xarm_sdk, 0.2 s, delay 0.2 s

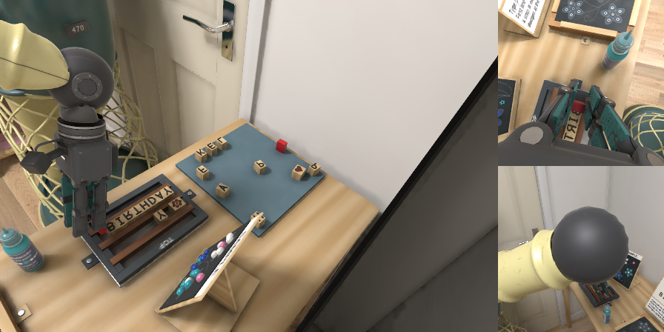R 637 -287 81, 16 -36 -92, -97 9 -21, 22. Camera 1003 -379 536, -37 60 -71, 79 61 10
arm.set_servo_cartesian([637.3, -287.2, 80.9, -167.3, -19.5, -99.4])
arm.set_gripper_position(167)

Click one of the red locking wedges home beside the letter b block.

arm.set_servo_cartesian([637.8, -287.9, 78.7, -167.4, -19.5, -99.6])
arm.set_gripper_position(101)
